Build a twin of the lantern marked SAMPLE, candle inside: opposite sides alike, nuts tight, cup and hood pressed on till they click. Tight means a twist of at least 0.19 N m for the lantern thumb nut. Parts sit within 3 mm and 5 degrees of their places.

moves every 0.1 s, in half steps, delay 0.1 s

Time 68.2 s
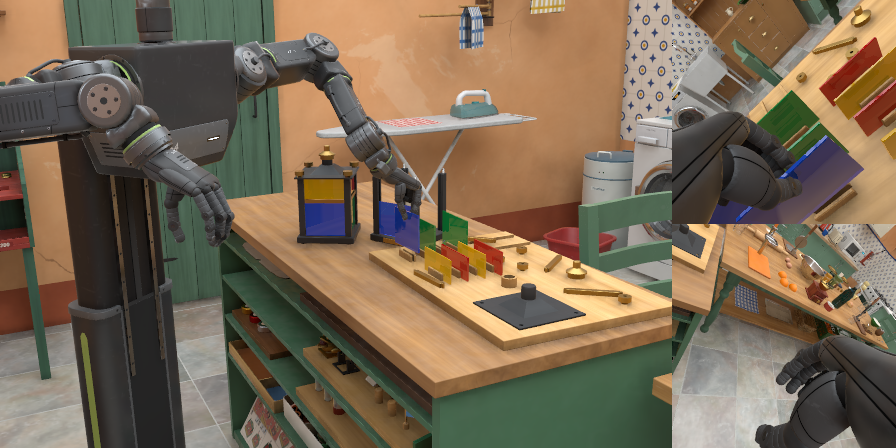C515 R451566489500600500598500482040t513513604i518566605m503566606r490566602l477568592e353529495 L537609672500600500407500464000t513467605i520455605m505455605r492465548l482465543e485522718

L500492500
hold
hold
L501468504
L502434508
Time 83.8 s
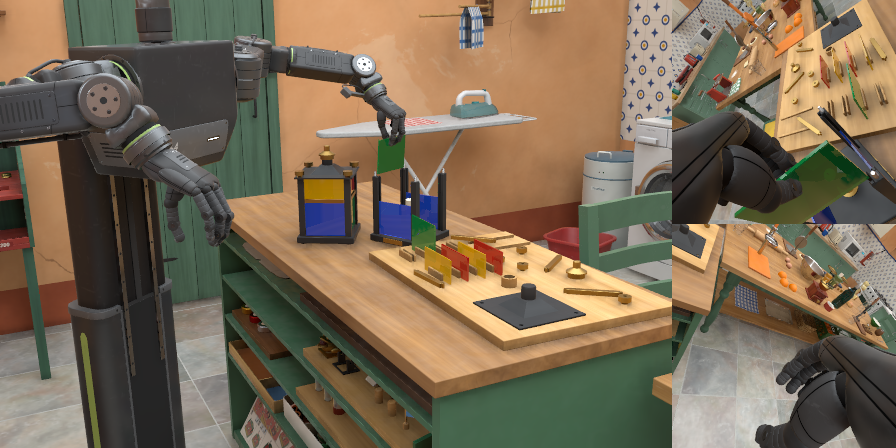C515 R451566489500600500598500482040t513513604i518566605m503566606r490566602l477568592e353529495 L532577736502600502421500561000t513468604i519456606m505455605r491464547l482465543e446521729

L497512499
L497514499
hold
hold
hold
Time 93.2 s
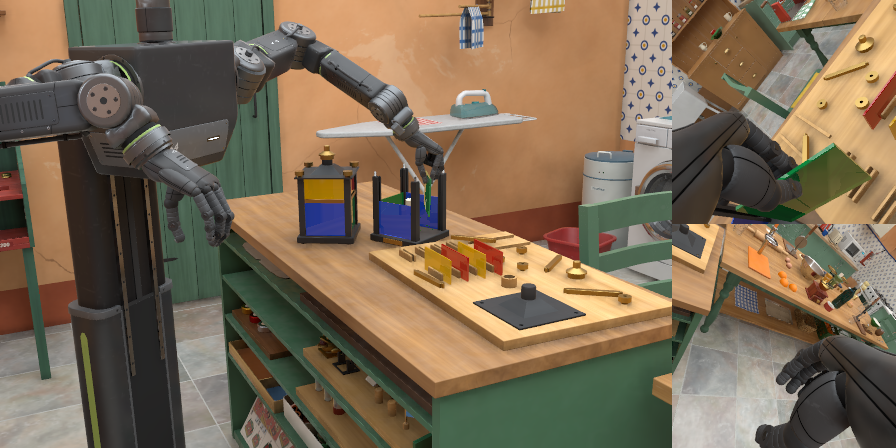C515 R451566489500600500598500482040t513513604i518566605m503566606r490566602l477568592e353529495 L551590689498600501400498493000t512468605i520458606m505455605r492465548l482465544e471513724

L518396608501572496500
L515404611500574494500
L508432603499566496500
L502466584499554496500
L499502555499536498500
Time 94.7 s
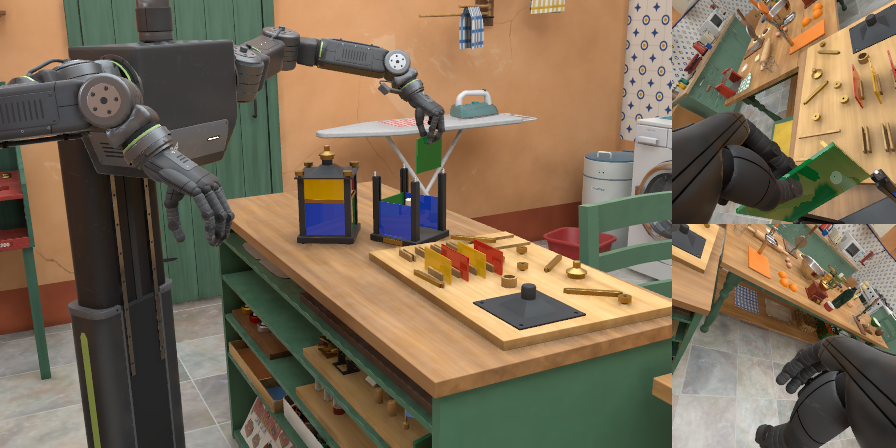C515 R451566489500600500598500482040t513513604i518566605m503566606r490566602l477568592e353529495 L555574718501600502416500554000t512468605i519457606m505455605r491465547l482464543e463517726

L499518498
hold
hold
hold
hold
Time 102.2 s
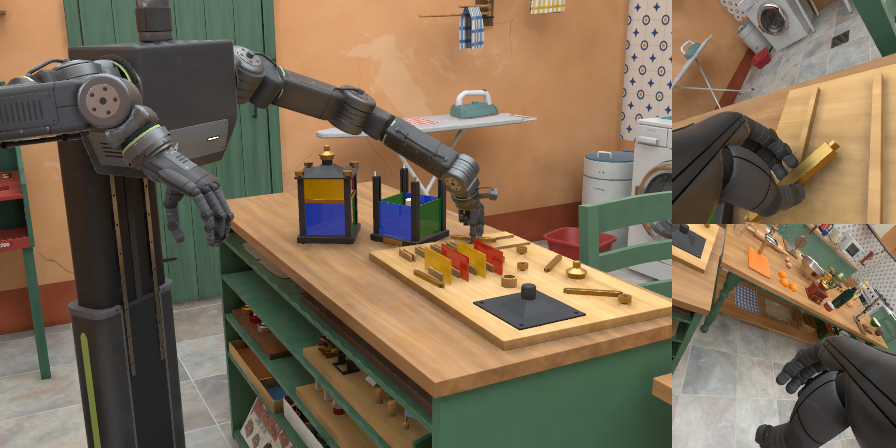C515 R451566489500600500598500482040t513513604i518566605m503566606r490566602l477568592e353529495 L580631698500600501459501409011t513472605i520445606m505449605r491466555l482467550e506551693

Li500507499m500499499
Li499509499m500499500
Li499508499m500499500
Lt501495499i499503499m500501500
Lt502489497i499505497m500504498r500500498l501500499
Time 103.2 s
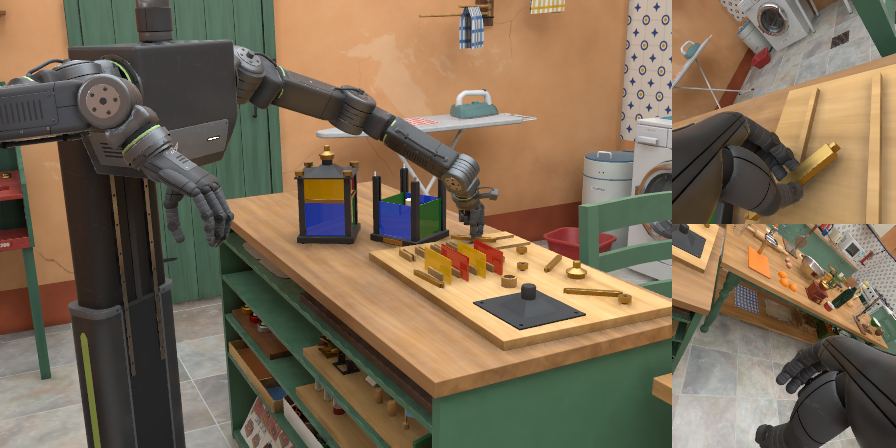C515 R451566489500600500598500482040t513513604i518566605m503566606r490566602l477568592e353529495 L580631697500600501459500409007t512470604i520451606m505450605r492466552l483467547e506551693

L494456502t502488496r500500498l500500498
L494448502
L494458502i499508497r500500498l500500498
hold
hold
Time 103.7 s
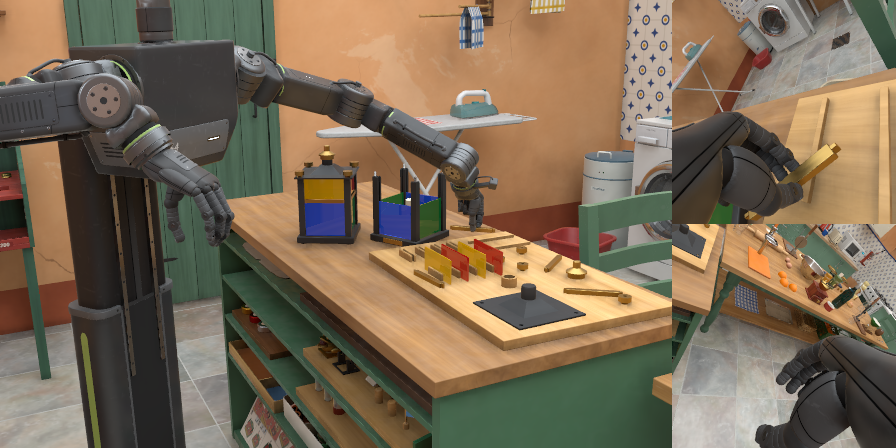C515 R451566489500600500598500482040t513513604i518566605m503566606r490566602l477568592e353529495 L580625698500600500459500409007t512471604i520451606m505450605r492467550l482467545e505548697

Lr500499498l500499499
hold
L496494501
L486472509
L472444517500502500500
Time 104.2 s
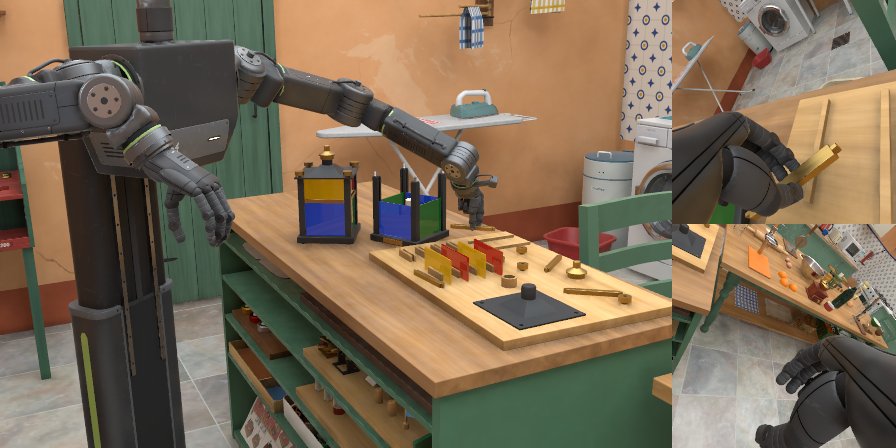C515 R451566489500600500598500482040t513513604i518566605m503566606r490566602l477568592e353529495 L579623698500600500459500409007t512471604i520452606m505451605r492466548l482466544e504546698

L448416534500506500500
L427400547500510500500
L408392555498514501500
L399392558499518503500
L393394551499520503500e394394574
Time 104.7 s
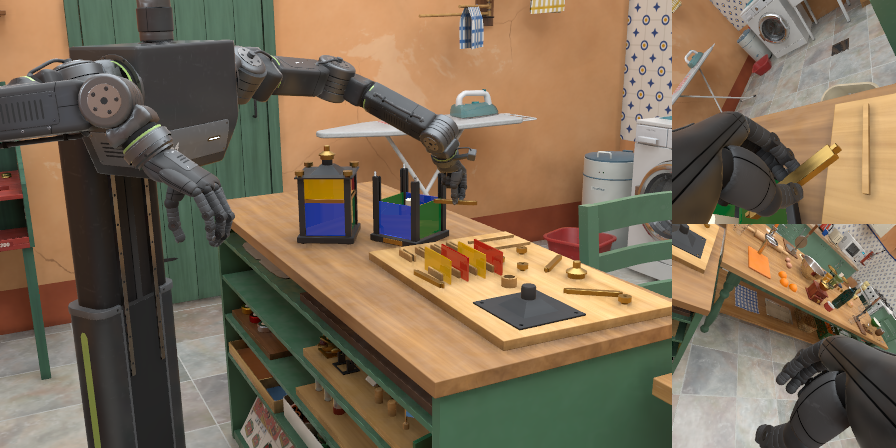C515 R451566489500600500598500482040t513513604i518566605m503566606r490566602l477568592e353529495 L568607705500600500454500411007t512471604i520452606m505451605r492466548l482466544e495534711

L387400547501520502500e384400563
L379406541501520502500e374404551
L373418537499522503500e367408538
L379442530499520503500
L394470524499516503500
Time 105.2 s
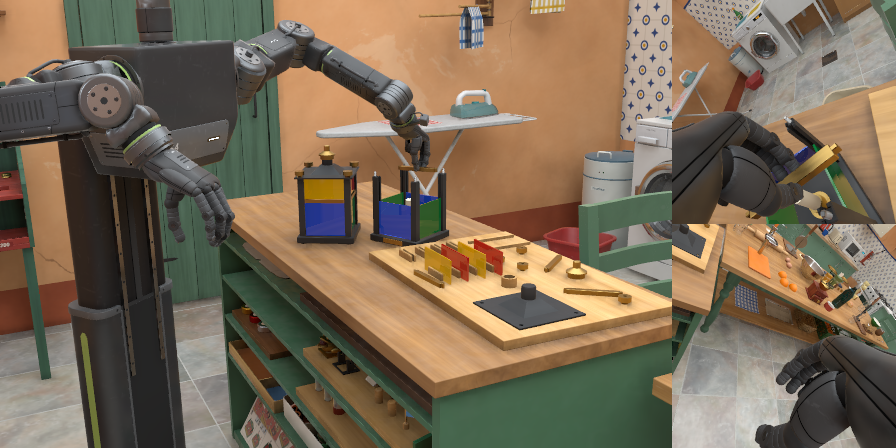C515 R451566489500600500598500482040t513513604i518566605m503566606r490566602l477568592e353529495 L543587715500600501440501420007t512471604i520452606m505451605r492466548l482466544e466510724

L429504514
L463526508
L486528502
hold
hold
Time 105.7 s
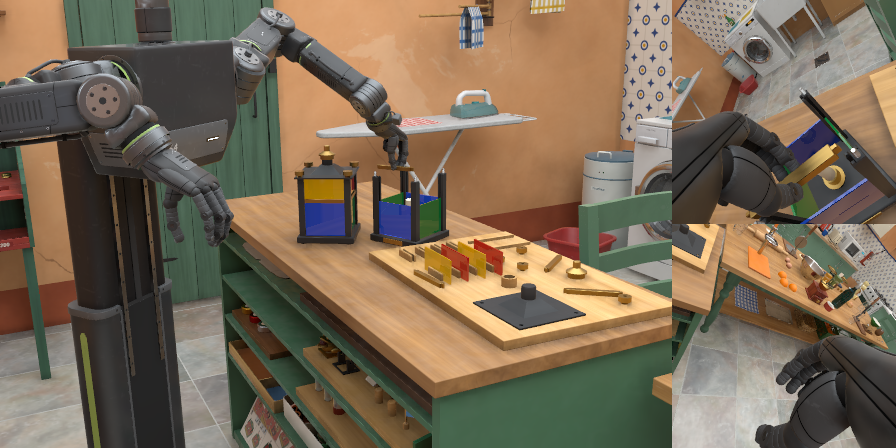C515 R451566489500600500598500482040t513513604i518566605m503566606r490566602l477568592e353529495 L534590716499600501437500423007t512471604i520452606m505451605r492466548l482466544e460507725

L496500501
hold
hold
L500506500501500502500
L503512501503498503500
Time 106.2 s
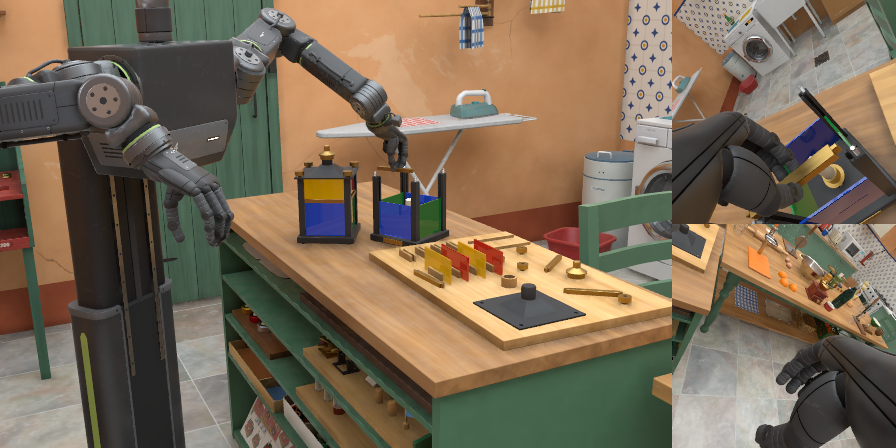C515 R451566489500600500598500482040t513513604i518566605m503566606r490566602l477568592e353529495 L534590717499600501437500422007t512471604i520452606m505451605r492466548l482466544e460507725

L503518501
L500520500
hold
L497508499
hold
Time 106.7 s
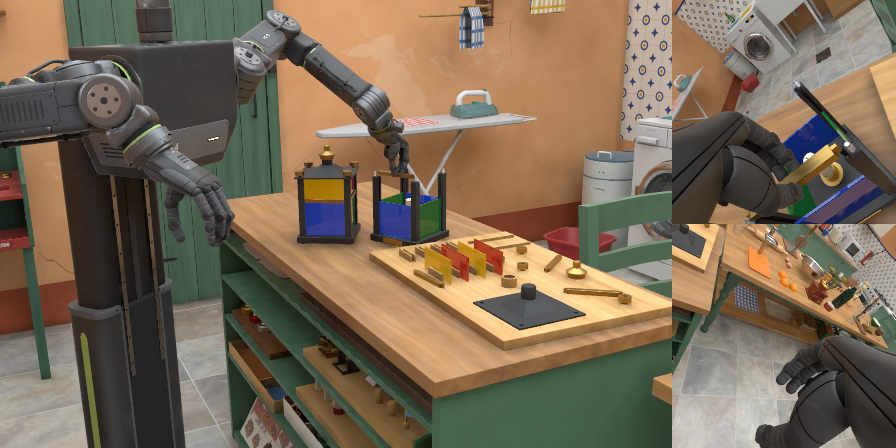C515 R451566489500600500598500482040t513513604i518566605m503566606r490566602l477568592e353529495 L534594717498600502438500422007t512471604i520452606m505451605r492466548l482466544e463508725

hold
L498498501
hold
L498500501
L498506501
L497512499
L497514499
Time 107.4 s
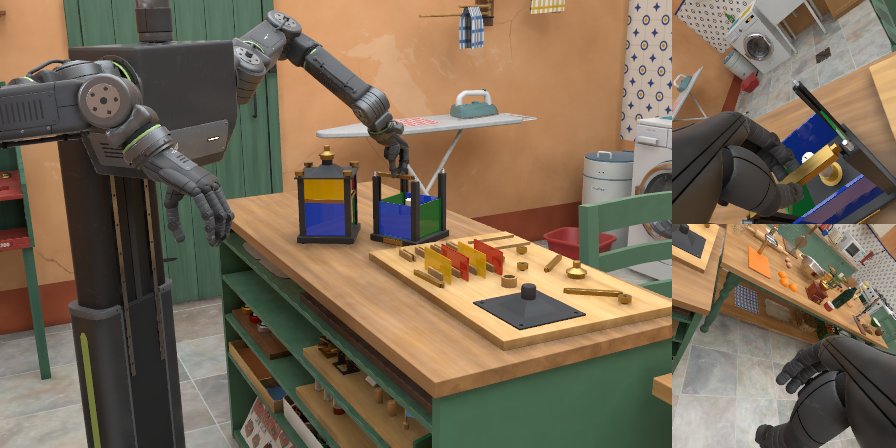C515 R451566489500600500598500482040t513513604i518566605m503566606r490566602l477568592e353529495 L534595717498600502437500422007t512471604i520452606m505451605r492466548l482466544e464509725

L497512499
L498506501
hold
hold
hold
L497514499
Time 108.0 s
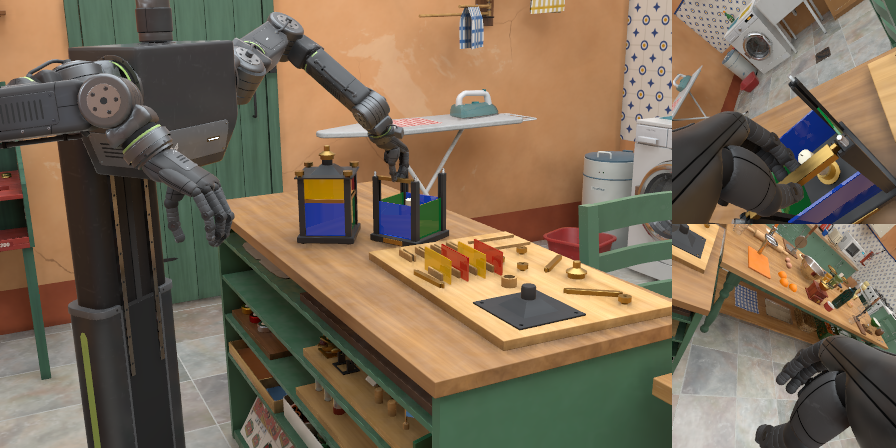C515 R451566489500600500598500482040t513513604i518566605m503566606r490566602l477568592e353529495 L534597716498600502438500422007t512471604i520452606m505451605r492466548l482466544e464509725

L497532499
L499552498
L500562500
L498558501t501487495i499507498r500499499l500499499
L496546501
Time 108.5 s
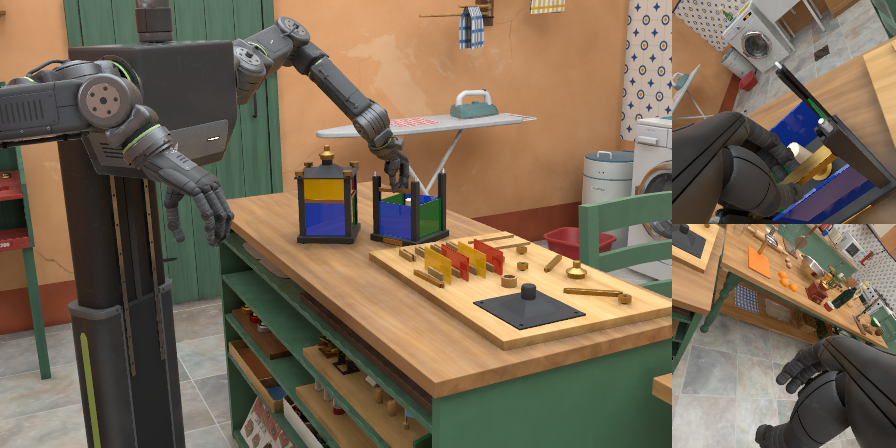C515 R451566489500600500598500482040t513513604i518566605m503566606r490566602l477568592e353529495 L535606716498600502438500422007t512471604i520452606m505451605r492466548l482466543e469513724

L496534499
L497524499
L497516499
hold
hold
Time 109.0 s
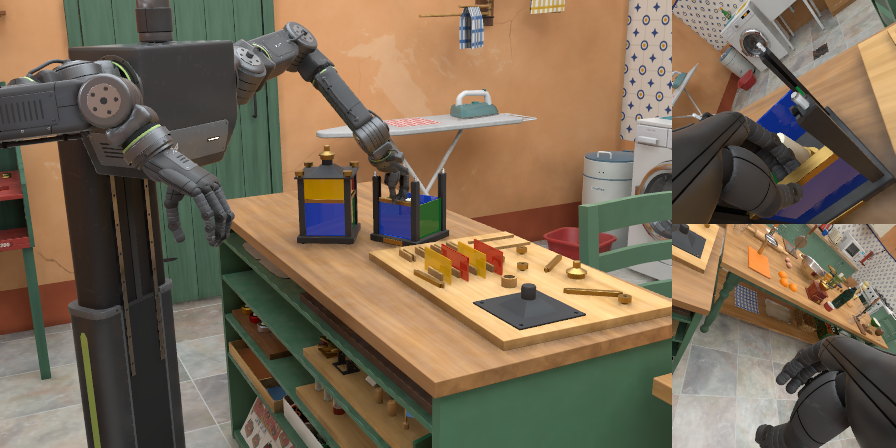C515 R451566489500600500598500482040t513513604i518566605m503566606r490566602l477568592e353529495 L534611716498600502438500422007t512471604i521452606m505451605r492465547l482465543e472515724

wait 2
L498500501t501493498i499504499m500503499
L499498503t500499500i500500501m500500501
Lt500501500i500499500m500499500
L498492501t500502500i500499500m500498500
L498468501t500502500i500498499m500498499
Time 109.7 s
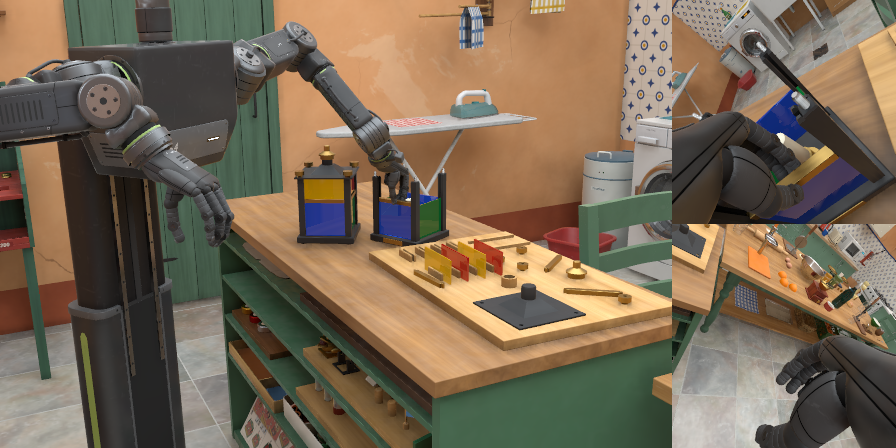C515 R451566489500600500598500482040t513513604i518566605m503566606r490566602l477568592e353529495 L534611716498600502438500422010t512473604i521450607m505449605r492465547l482465543e472515724

L501436496t500502500i500497500m500497500
L510400480t500507500i499491499m500493500r500501503l500501503
L524380459500502500500t501501500i499496499m500498500e468478506
L539390426500510500500t501503500i499496499m500497500r500501506l500501505
L550414400498518501500
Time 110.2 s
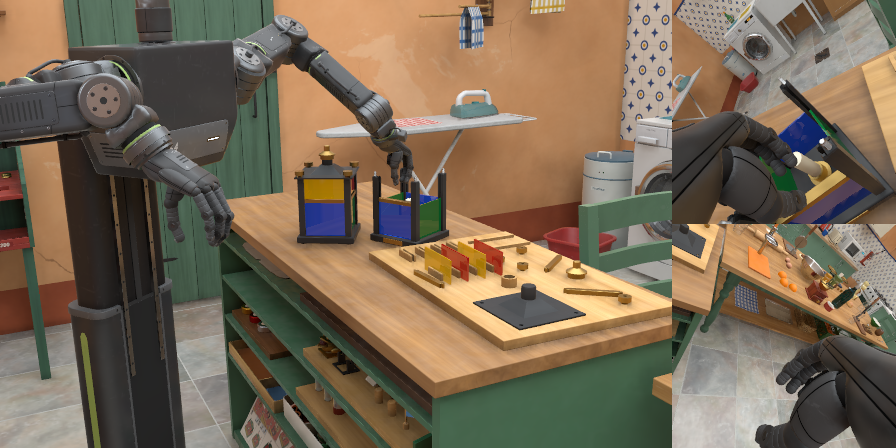C515 R450566489500600500598500482040t513513604i518566605m503566606r490566602l477568592e353529495 L538593711498600502437500423020t512477604i520444605m505444605r492466551l482466546e467511725

L555454377498526501500
L553486365497530499500r500500503l501501502
L546514357497532499500t500501500
L538532351499534498500
L528548350497534499500l500500501
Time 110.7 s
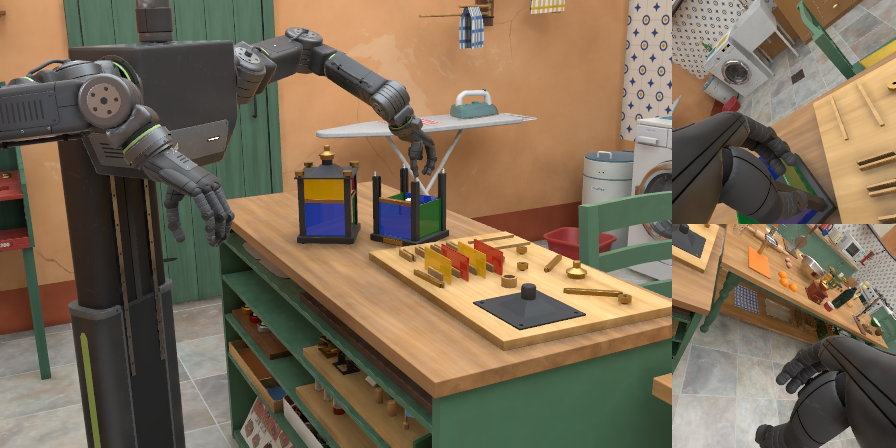C515 R451566489500600500598500482040t513513604i518566605m503566606r490566602l477568592e353529495 L548590685498600502423500437023t513479604i520442605m505443605r492466555l482467550e481520720

L521560350497532499500
L514566353497532499500
L507572357497530499500
L498576362497530499500
L492578370497528499500
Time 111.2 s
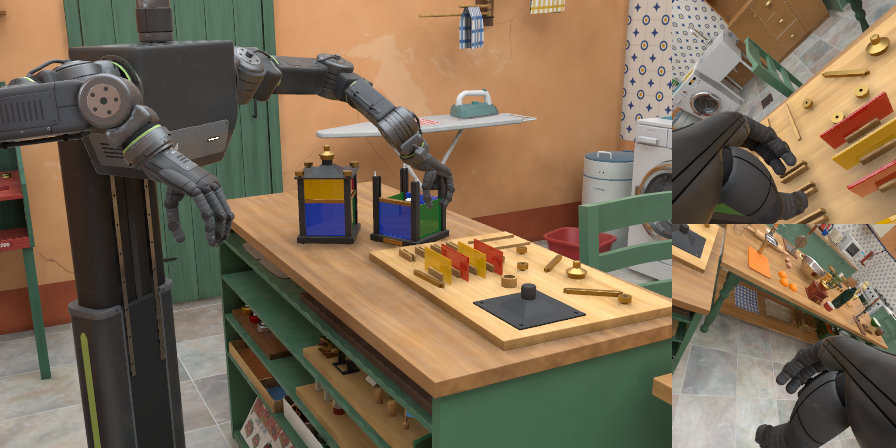C515 R451566489500600500598500482040t513513604i518566605m503566606r490566602l477568592e353529495 L552602658499600501412499453024t513479604i520442605m505443605r492466556l482467550e495533711

L488574390497522499500e548564432
L486562412497516499500
L489540445
hold
L495508491499502498500
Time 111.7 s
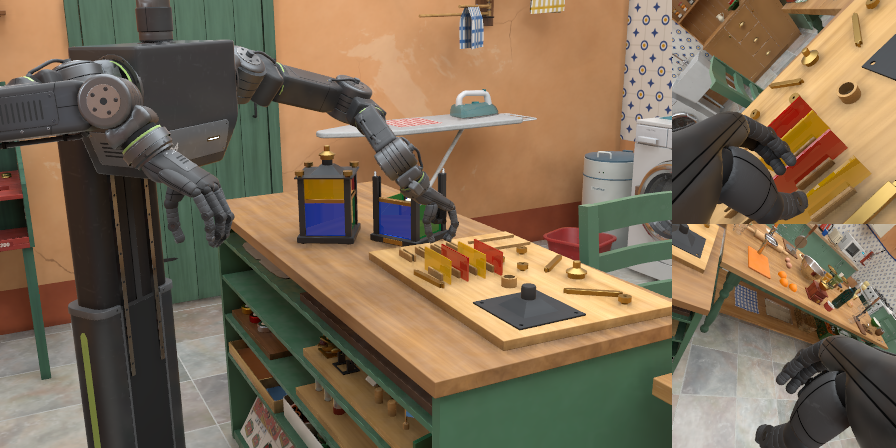C515 R451566489500600500598500482040t513513604i518566605m503566606r490566602l477568592e353529495 L550614638499600500406499465024t513479604i520442605m505443605r492466556l482467550e504546699

hold
hold
hold
L498520501
L496540501500498500500t500497500i500502500m500502500
L497556503t500496500i500504500m500504500
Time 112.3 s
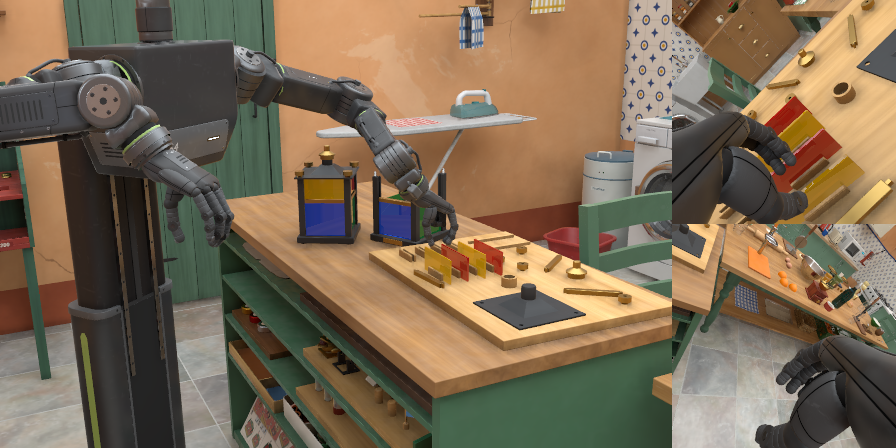C515 R451566489500600500598500482040t513513604i518566605m503566606r490566602l477568592e353529495 L550617638500600500406500466024t513479604i520443605m505443605r492466556l482467550e504548697

L497556505t500499500i500500501m500499500
L497540505t500495499i500502500m500502500r500500499l500500499
Lt500499500i500502500r499500500l501500500
Lt500498500m500502500l501500500
Lt501494499i499504499m500503499r500500498l500500499
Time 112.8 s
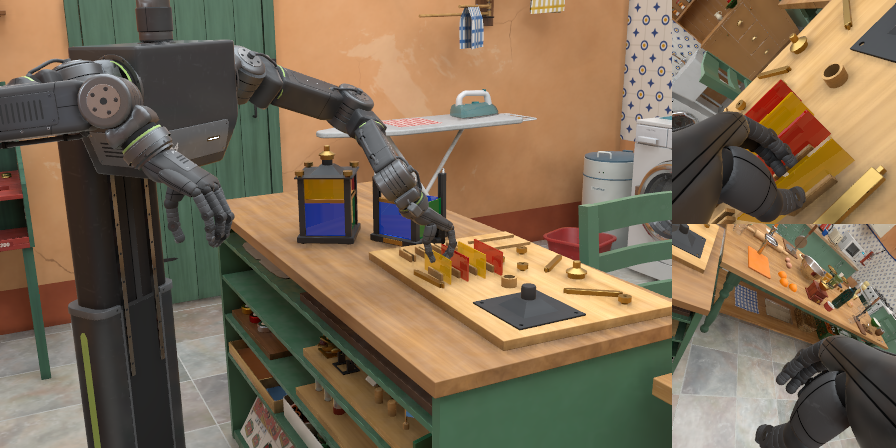C515 R451566489500600500598500482040t513513604i518566605m503566606r490566602l477568592e353529495 L550625638500600500406500465016t513474604i520446605m505445605r492466555l482467550e504551696

Lt500497500i500505500m500504500r501500500l499500500
Lt500497500r500500501
Lt499499501i500504500m500503501r500500501l500500501
Lt500498501i500505500m500504501
Lt500497500i500505500m500505500
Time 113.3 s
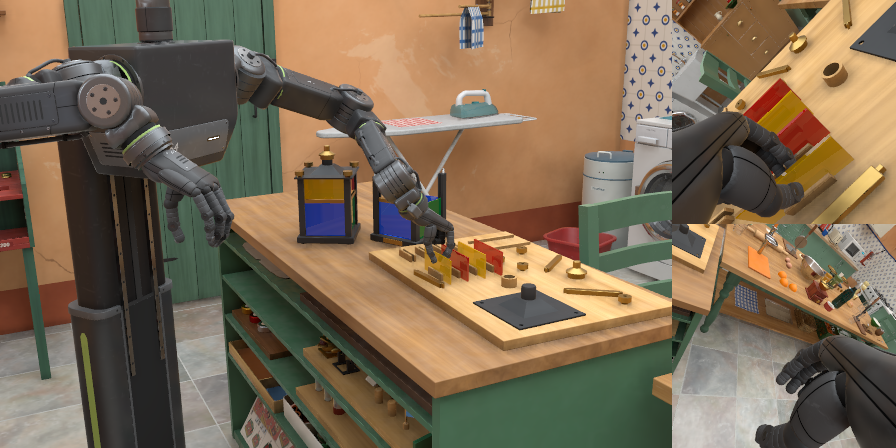C515 R451566489500600500598500482040t513513604i518566605m503566606r490566602l477568592e353529495 L550625638500600500406500465007t513471604i520451605m505450605r492466555l482467550e504551696

Lt500495500i500505500m500506500
Li500502500m500506500
Lt500495499i499502499m500501499
L498500501t501490496i499504498m499502497r500500498l501500498
Lt501487494i498506497m499504496
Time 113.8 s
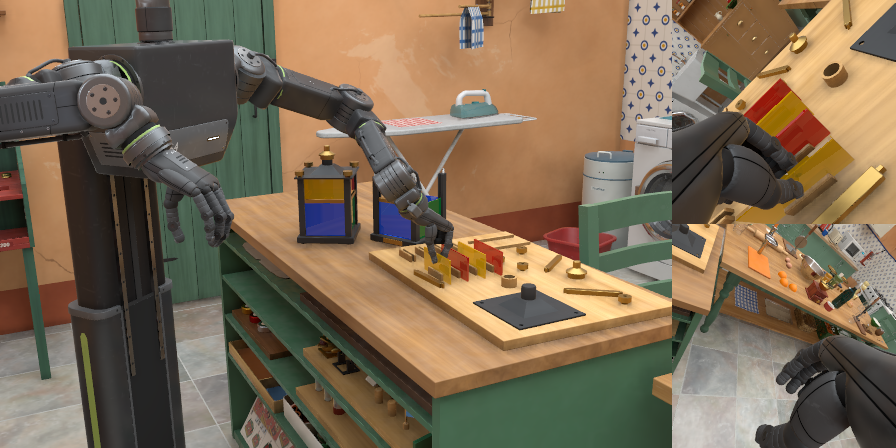C515 R451566489500600500598500482040t513513604i518566605m503566606r490566602l477568592e353529495 L550625638500600500406500465001t513469605i520455606m506455606r492466555l482467550e504551696

Lt501488495r500500497
Li498508497m500506497l501500498
Lr500500498
Lm500506498r500500498l500500498
hold
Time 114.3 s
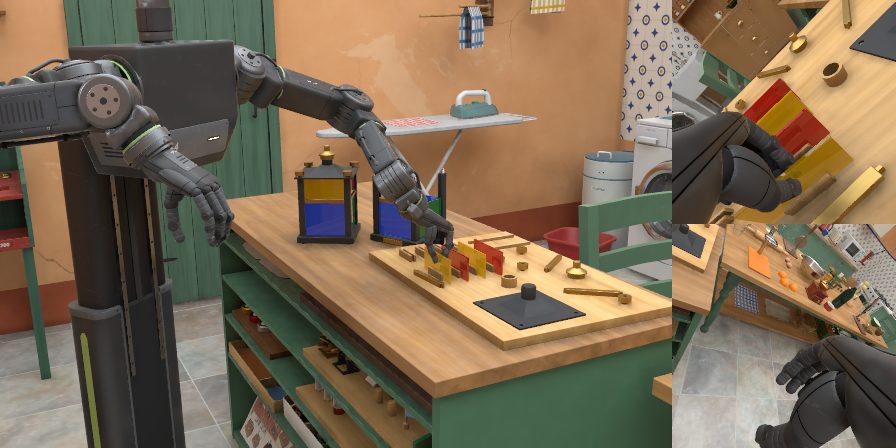C515 R451566489500600500598500482040t513513604i518566605m503566606r490566602l477568592e353529495 L550625638500600500406500465000t513467604i519455605m505455605r492467552l483467547e504551696

Lr500500498l500500498
L498492501
L498480501r500500498l500499498
L498464501
L498446501
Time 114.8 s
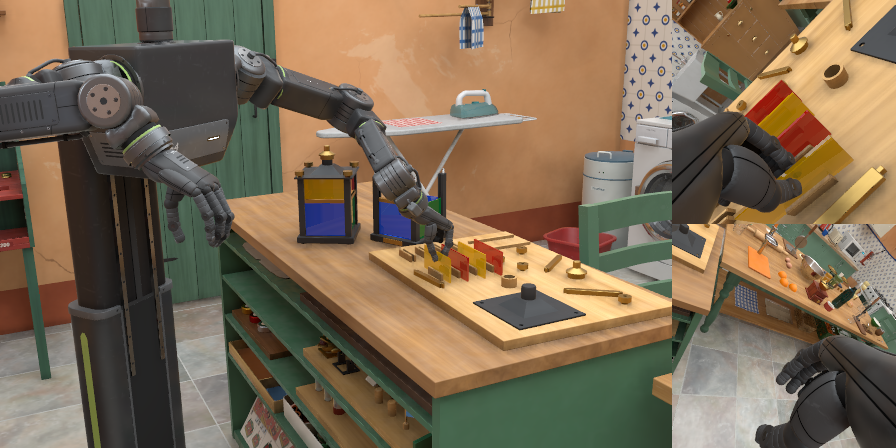C515 R451566489500600500598500482040t513513604i518566605m503566606r490566602l477568592e353529495 L550624638500600500406500465000t513467604i519455605m506455605r492467549l482467544e504551696

L496446501r500499499l500499499
hold
L498482501
hold
Li499507498r499499499l500499499
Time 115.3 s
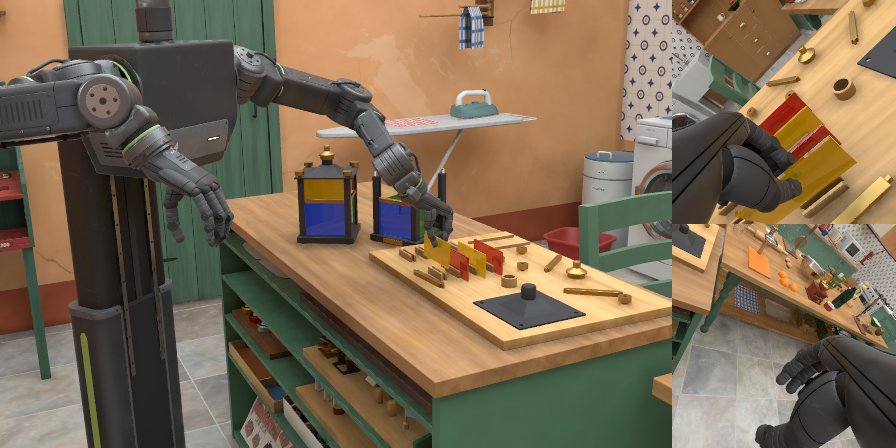C515 R451566489500600500598500482040t513513604i518566605m503566606r490566602l477568592e353529495 L550616638500600500406500465000t513467604i519456605m506455605r492466548l482465543e504547698

hold
L497496505
L500480527
L504462553500498500500
L509440587500490500500
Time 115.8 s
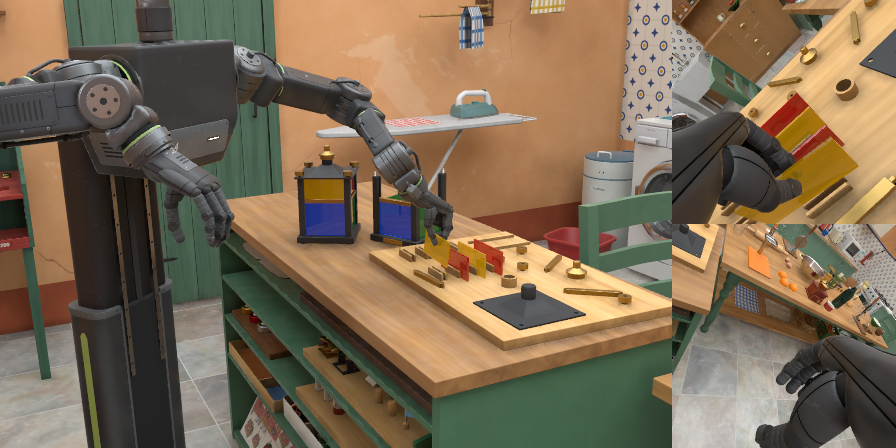C515 R451566489500600500598500482040t513513604i518566605m503566606r490566602l477568592e353529495 L550614641500600500406500465000t513468604i520456606m506455605r491465547l482465542e503545701

L508426611500482500500
L505418627500478500500
L503416633500476500500
L497418635501474502500
L491422635501472502500
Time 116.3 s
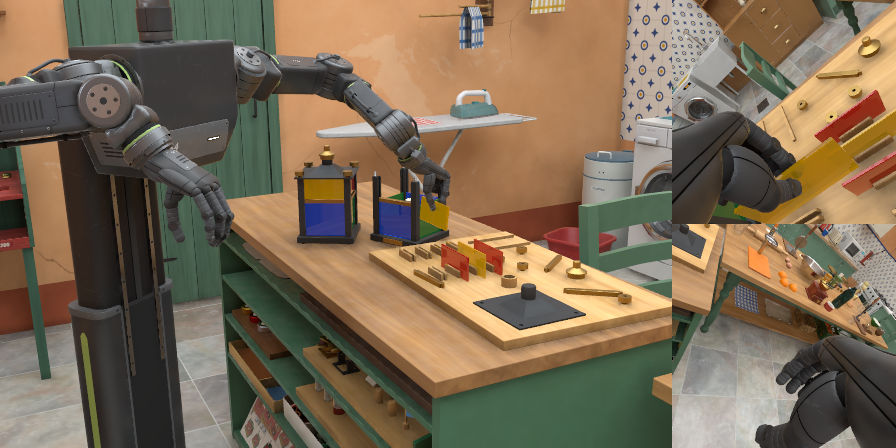C515 R451566489500600500598500482040t513513604i518566605m503566606r490566602l477568592e353529495 L551599665500600500412500452000t513468604i520456606m506455605r491465547l482465542e491529714

L483424638501472502500e415426550
L475426638502472499500e411432543
L466430637502472499500
L455434636502472499500
L445438635500470500500
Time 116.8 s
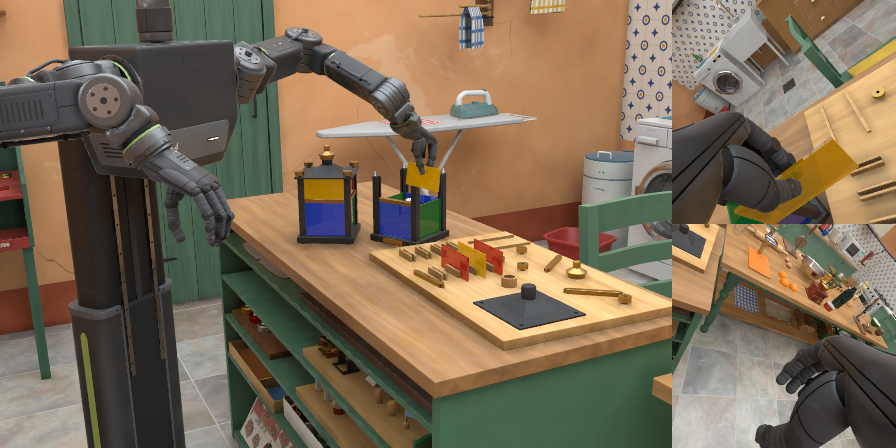C515 R451566489500600500598500482040t513513604i518566605m503566606r490566602l477568592e353529495 L547585690500600500422500437000t512467604i520456606m506455605r491465547l482465542e477517722

L440446633500472500500
L439464618500476500500
L444486600501482502500
L461514567
L478532536503494501500
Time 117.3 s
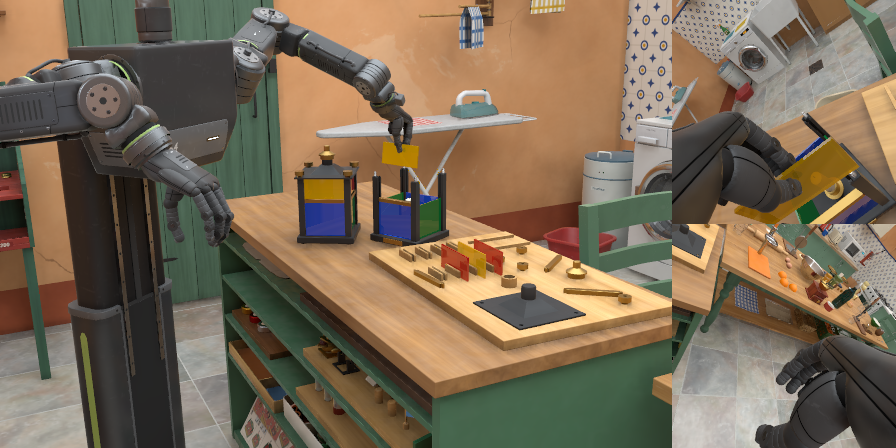C515 R450566489500600500598500482040t513513604i518566605m503566606r490566602l477568592e353529495 L535578716499600500434499425000t512467604i520456606m506455605r491465547l482465542e456505725

L492530513e501514504
L499518503t502489497i498507497m499506497r500499500e505512503
hold
L499500498500500500500
hold
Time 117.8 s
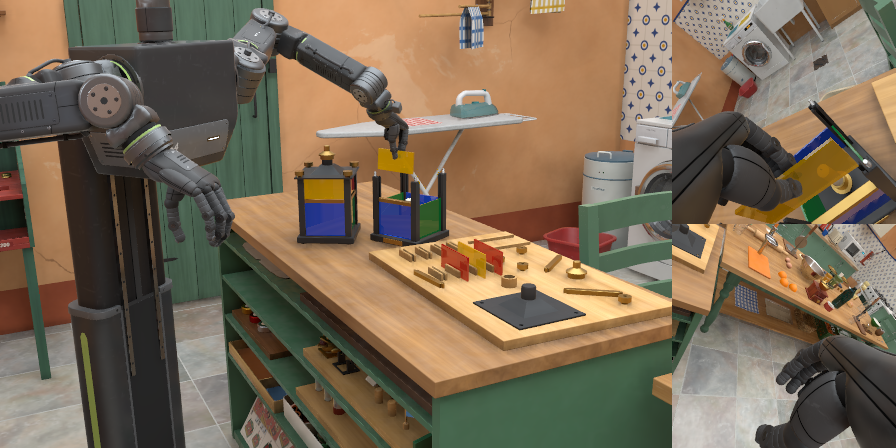C515 R451566489500600500598500482040t513513604i518566605m503566606r490566602l477568592e353529495 L535582717499600501435500424000t512468605i520456606m505455605r491464547l482465542e456506726

L498498501t503488496
L498502501499498498500
L499508503497494497500
L498514501497492497500
L498518501
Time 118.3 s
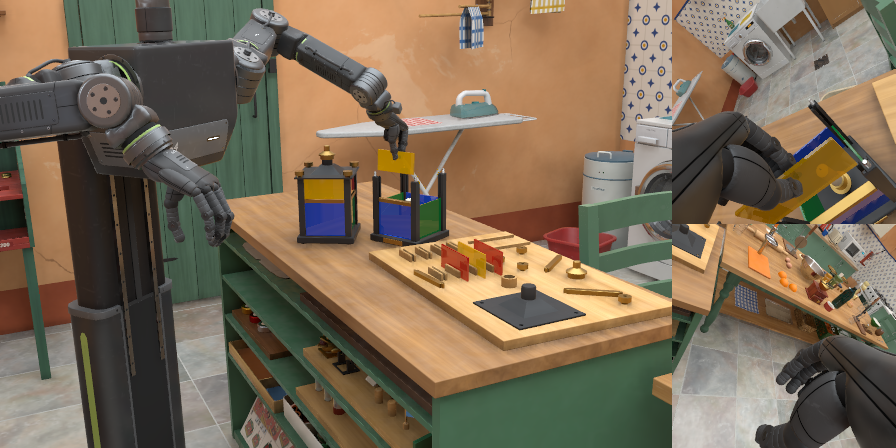C515 R451566489500600500598500482040t513513604i518566605m503566606r490566602l477568592e353529495 L535583717500600500436500423000t513468605i520456606m505455605r491464547l482465542e456506726

L498516501
L498510501
hold
hold
hold
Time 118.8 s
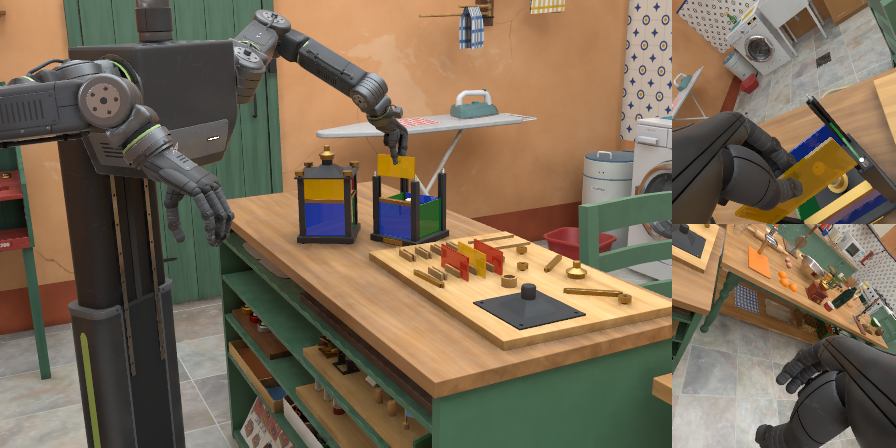C515 R451566489500600500598500482040t513513604i518566605m503566606r490566602l477568592e353529495 L535586717500600499438500422000t513468605i520456606m505455605r491464547l482465542e457507726

L496500501500502500500
L496500501500504500500
L496504501
L498508501
L500512500
L500514500
hold
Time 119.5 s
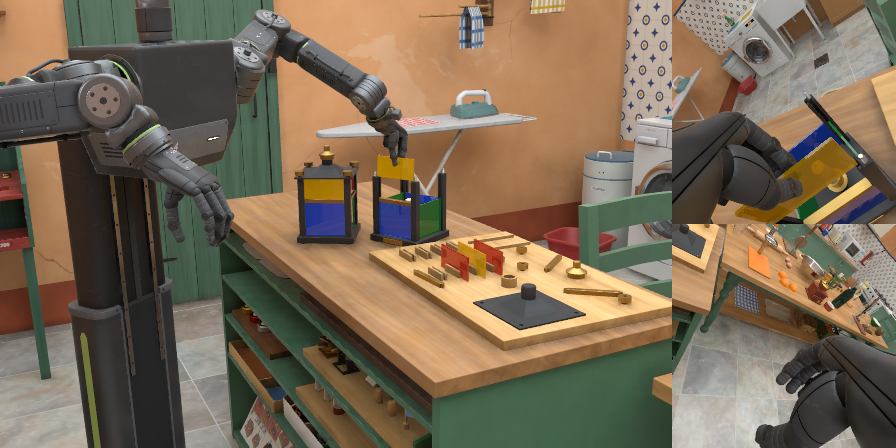C515 R451566489500600500598500482040t513513604i518566605m503566606r490566602l477568592e353529495 L534587717500600499437500423000t513468605i520456606m505455605r491464547l482465542e457508726

hold
hold
hold
L495516497
L492534494
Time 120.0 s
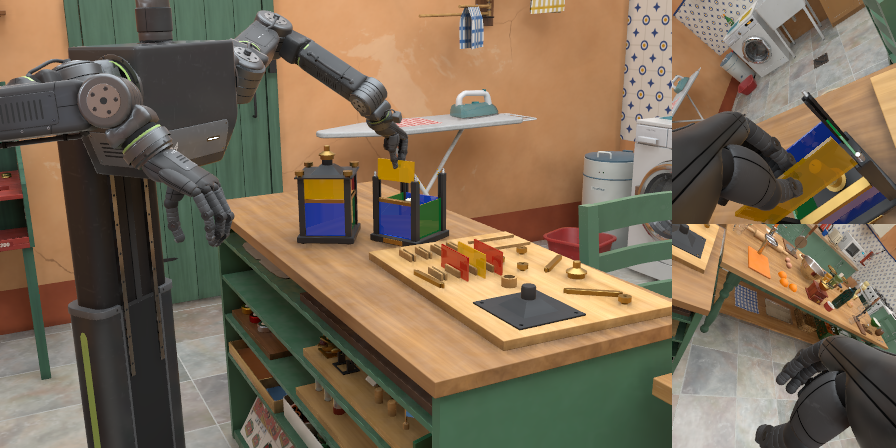C515 R451566489500600500598500482040t513513604i518566605m503566606r490566602l477568592e353529495 L535589717500600499437500423000t513468605i520456606m505455605r491464547l482465542e458508726

L492552494
L494560496t501488495m500505497
L497554499
L497542499
L497524499
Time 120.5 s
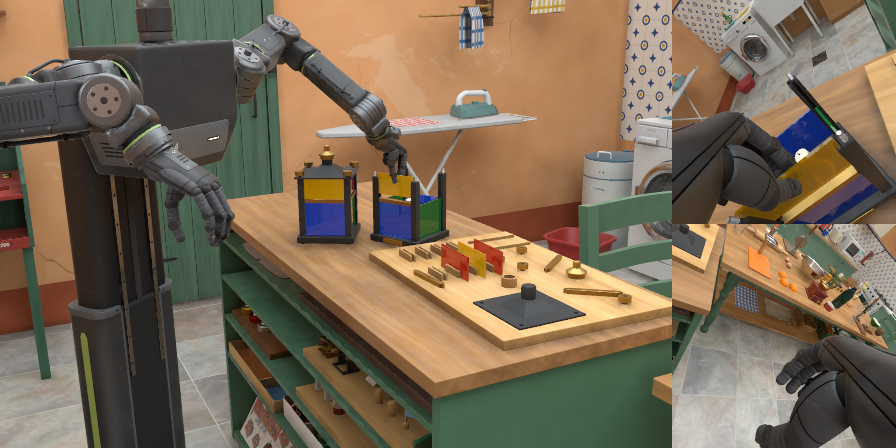C515 R451566489500600500598500482040t513513604i518566605m503566606r490566602l477568592e353529495 L534600717500600499437500423000t513468604i520456606m506455605r491464547l482465542e463511726

hold
L496504499
hold
L496502499501500502500
hold
hold
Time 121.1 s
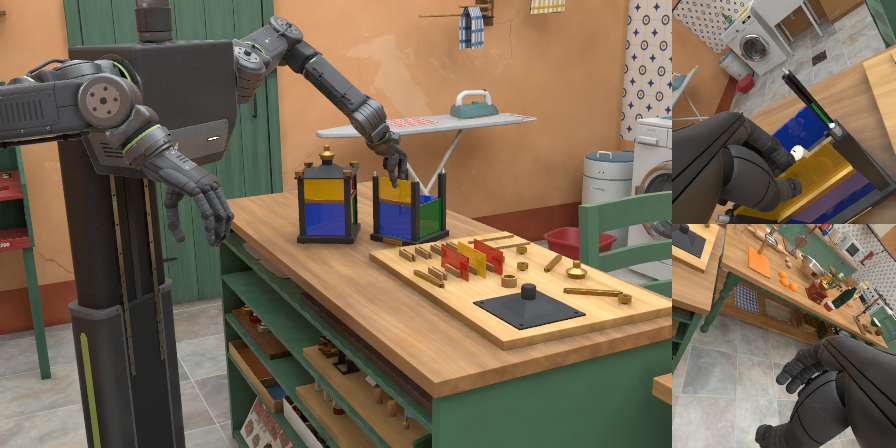C515 R451566489500600500598500482040t513513604i518566605m503566606r490566602l477568592e353529495 L534601717500600500437500423000t513467604i520456606m506455605r491464547l482465542e464512725

hold
L498500501t501495499i499504499m499503499
L498498501t500501500i500501500m500501500
L498496501i500499500m500499500
L497490499t500501500i500498500m500498500
L496464501t500502500i500497500m500498500
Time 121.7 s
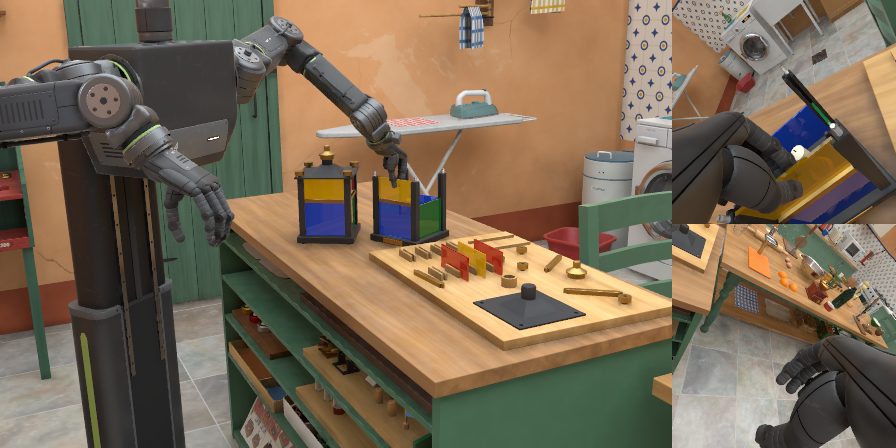C515 R451566489500600500598500482040t513513604i518566605m503566606r490566602l477568592e353529495 L534601717500600500437500423002t513469604i520454606m506454605r491464547l482465542e464512725

L496430501t500503500m500497500
L496394501t500508500i500490500m500492500r500500502l500501503
L497374499t500509500i500489499m500491500r500501503
L497376499t500506500i500492499m500493500r500502506l501502505e449470499
L499394498t500503500l500501502
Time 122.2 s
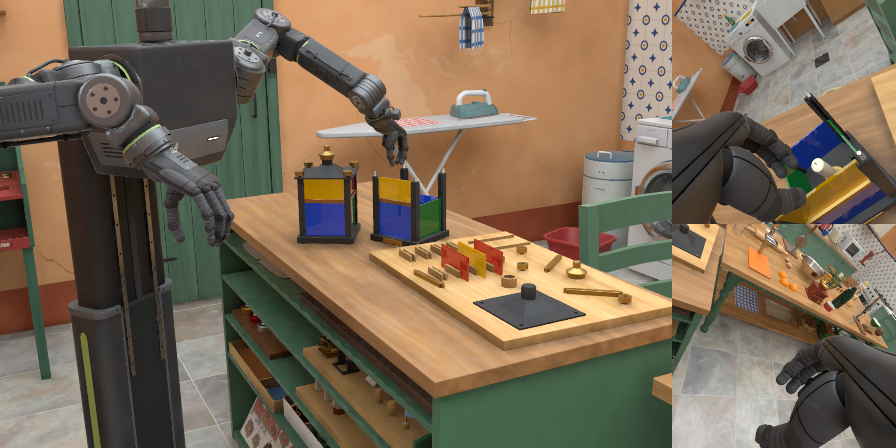C515 R451566489500600500598500482040t513513604i518566605m503566606r490566602l477568592e353529495 L534584717500600500437500423020t513477604i520444606m506445605r491465550l481466545e457507726

L499430498r500500503l501502503
L500464500r500500502
L498486501r500500502l501501502
hold
L498498501r500500501
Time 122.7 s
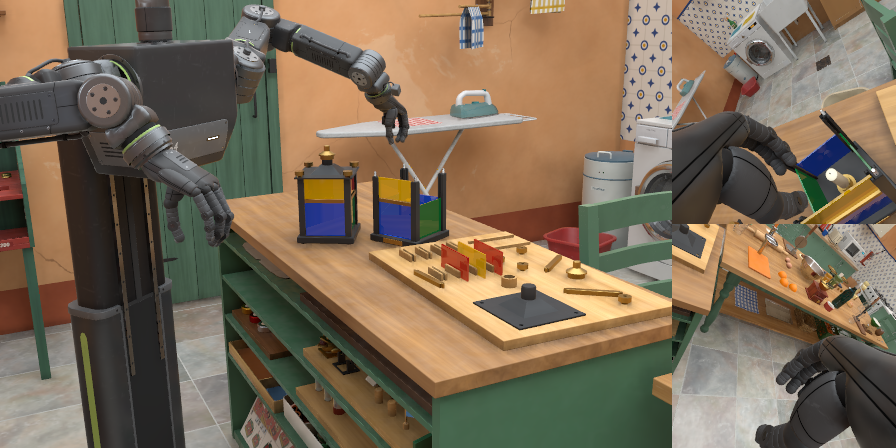C515 R451566489500600500598500482040t513513604i518566605m503566606r490566602l477568592e353529495 L534572716500600500437500423023t513479604i520442605m506443605r492466555l482468549e452504725

Ll500499501
L499502498
L503508489497502499500
L509522470492504496500e509528508
L517536442486506496500e524546509
L528548409479510494500e537570511
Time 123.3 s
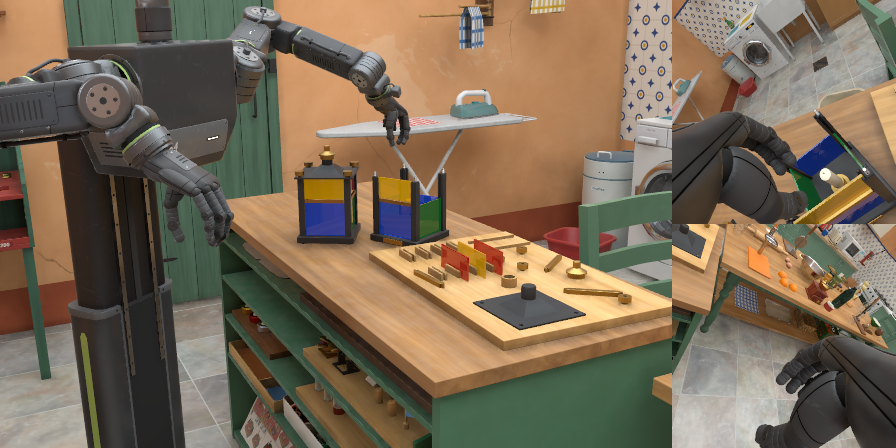C515 R451566489500600500598500482040t513513604i518566605m503566606r490566602l477568592e353529495 L535575712501600497435498424023t513479604i520442605m506443605r492466555l482467550e454507726

L537552375474516491500e555584508
L549548337470524491500e577594498
L553538298468532491500e604592483
Re499500503 L550524263468542493500e631578462
L539504235474552498500e652556437
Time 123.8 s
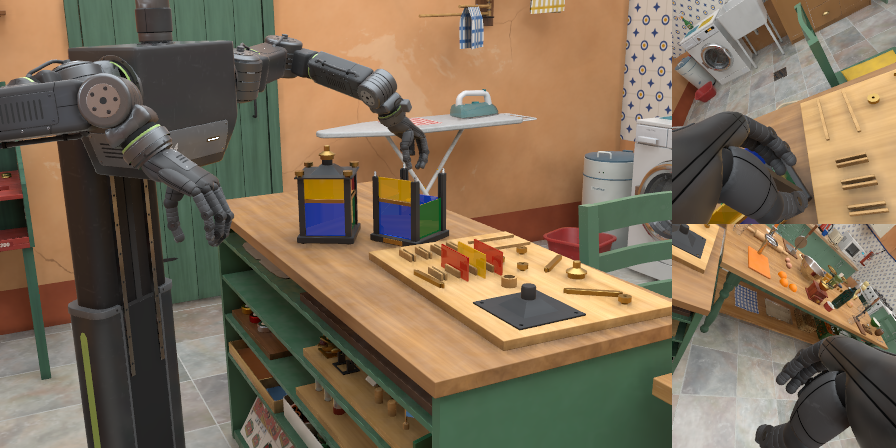C515 R451566489500600500598500482040t513513604i518566605m503566606r490566602l477568592e353529495 L545585678503597476423487437023t513479604i520442605m506443605r492466555l482467550e470525725

L524484228482560502500e666522415
L503466241494564502500
L487452271506562500500
Re499498498 L479444311518558496500e622412377
L478438358525548492500e593376378
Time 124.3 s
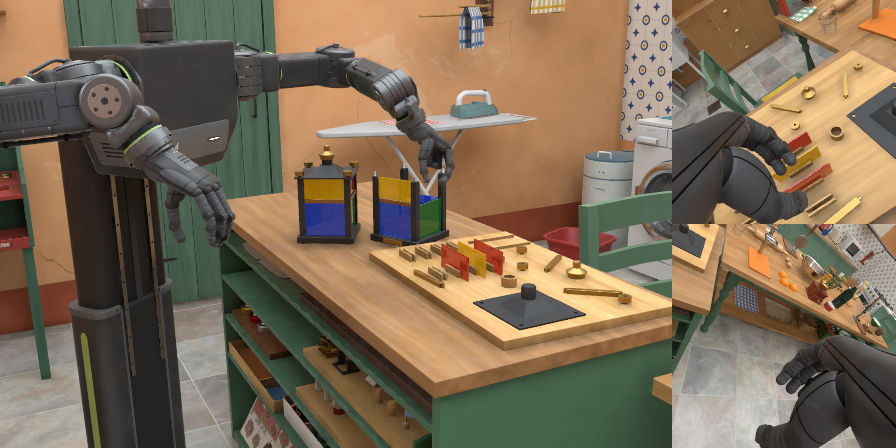C515 R451566489500600500598500482040t513513604i518566605m503566606r490566602l477568592e353529495 L547580632492596473406484470023t513479604i520442605m506443605r492466555l482467550e497527710

L485432402531540486500e563348383
L496430440536528482500e535354400
L500440468532518481500e513388422
L503454484525510486500e503418442
L503470495516506491500e499446463
